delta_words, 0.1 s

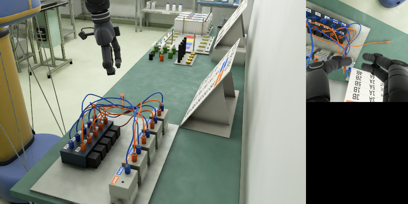R -133 389 917, 16 99 4, -1 -4 100, 24, tips 0 -24 159, 15 23 160, -15 22 160. Camera 622, 1 49 87, 100 -2 0

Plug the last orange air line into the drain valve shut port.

R left 1 down 5 away 37 tipnear 3 ccw 18 tipleft 5i500501500m500501500
